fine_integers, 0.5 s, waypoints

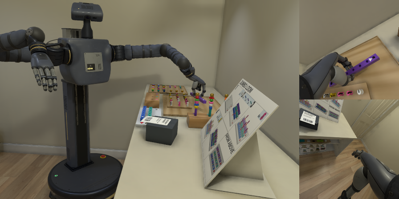R 415 -399 207, 0 0 -100, 98 -18 0, 96, tips 15 -30 113, 21 123 113, 4 124 114, -13 124 110, -29 118 91. L 612 409 86, 1 0 -100, -56 -83 0, 14, tips 15 -32 124, 24 -61 126, 7 -61 125, -10 -43 57, -22 -42 52. Base. Camera 1311 -761 410, -66 70 -26, 72 69 4
41494,-39944,20693,24084,20131,-30,9600,1489,-2991,11271,2128,12294,11327,421,12397,11442,-1259,12411,11004,-2893,11840,9105,61233,40934,8587,30009,-9248,171,1441,1514,-3170,12419,2357,-6079,12557,653,-6143,12526,-1047,-4255,5749,-2205,-4151,5241,0,0,0

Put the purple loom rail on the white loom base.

41504,-39976,20694,24085,20135,-22,9600,1481,-3017,11250,2130,12341,11281,425,12346,11422,-1253,12393,11052,-2922,11958,8977,59155,28704,8490,29680,-10427,214,25,1526,-3338,12432,2368,-5870,12552,657,-6036,12515,-1038,-4107,6166,-2140,-3957,5605,1,-1,5
